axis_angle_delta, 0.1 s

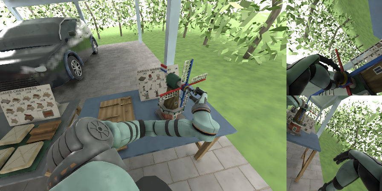R 331 -439 241, 21 35 -91, 87 35 34, 75, tips 13 -4 105, 18 83 105, 4 83 105. L 523 207 355, 33 94 -1, -91 32 -26, 5, tips 2 -26 104, 23 -51 106, 6 -37 58. Base. Head 48 36. Camera 112 63 667, 47 60 -65, 74 -67 -9

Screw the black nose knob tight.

right position: 0.0 0.0 0.0; gripper: 7.5; thumb: 0.0 0.0 0.0; index: 0.0 -0.1 0.0; middle: 0.0 0.0 0.0
left position: 0.0 0.0 0.0; gripper: 0.1; thumb: -0.4 0.0 0.0; index: 0.3 0.1 -0.1; middle: 0.0 0.0 0.0
base: 0.0 0.0 0.0
head: -0.1 0.0
